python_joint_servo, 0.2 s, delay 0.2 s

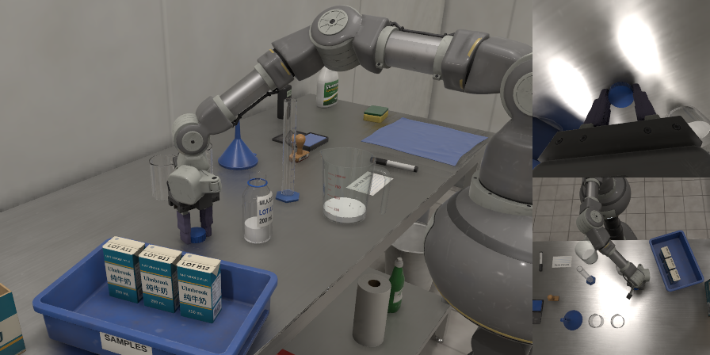R joints 4 82 46 68 -61 54 -115, 600 201 14, 0 0 -100, -24 -97 0, 41. Torso joints 305. Camera -103 870 594, 55 -72 -42, -79 -61 1
arm.servo_j([0.069, 1.423, 0.798, 1.184, -1.060, 0.946, -2.011])
arm.gripper.move(0.041)
torso.move(0.305)

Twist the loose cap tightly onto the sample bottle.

arm.servo_j([0.076, 1.396, 0.806, 1.202, -1.049, 0.959, -2.010])
arm.gripper.move(0.031)
